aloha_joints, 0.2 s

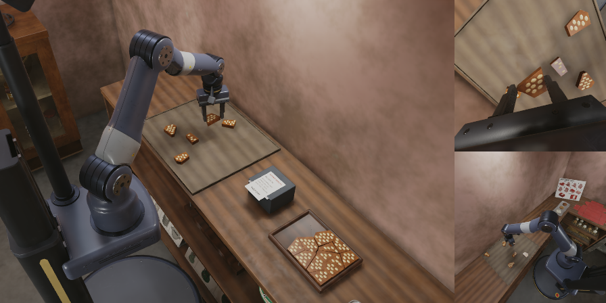R joints -28 47 73 0 60 131, 523 247 125, 0 0 -100, -97 23 0, 55. Torso joints 497. Base. Camera -34 -854 1130, 35 63 -69, 87 -49 0
[-0.487, 0.822, 1.267, 0.005, 1.054, 2.290, 0.50, 0.497, 0.000, 0.000, 0.000]

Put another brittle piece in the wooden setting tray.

[-0.401, 0.786, 1.320, -0.007, 1.039, 2.087, 0.46, 0.497, 0.000, 0.000, 0.000]
